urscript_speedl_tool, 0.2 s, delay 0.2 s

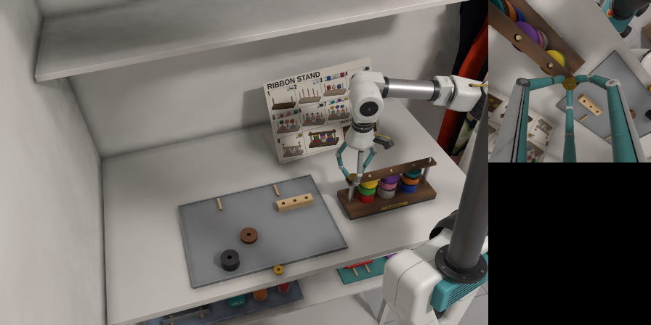R 274 988 925, 0 100 0, -89 0 -46, 23, tips 0 -18 199, 15 9 199, -16 9 199. Base. Camera 1133, -5 70 71, 100 7 0

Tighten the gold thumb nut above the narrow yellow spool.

speedl(in_tool([0.000, 0.000, -0.002, 0.00, 0.00, 0.05]), a=5)
rq_move(244)
set_thumb([0.000, 0.000, 0.000])
set_index([0.000, 0.000, 0.000])
set_middle([0.000, 0.000, 0.000])
set_base([0.000, 0.000, 0.00])
